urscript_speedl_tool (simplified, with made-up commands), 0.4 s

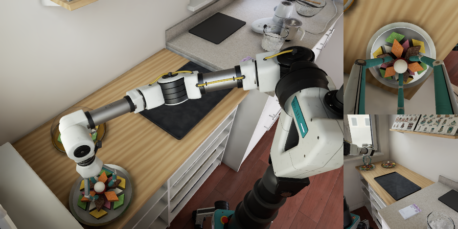R -270 862 404, 0 100 0, 76 0 -65, 59, tips 0 -36 199, 31 18 200, -31 18 200. Base. Camera 915, 0 74 67, 100 0 0

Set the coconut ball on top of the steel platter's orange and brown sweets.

speedl(in_tool([0.001, 0.001, -0.050, 0.00, 0.00, 0.00]), a=5)
rq_move(165)
set_thumb([0.000, -0.005, 0.000])
set_index([0.004, 0.001, 0.000])
set_middle([-0.003, 0.001, 0.000])
set_base([0.000, 0.000, 0.000])
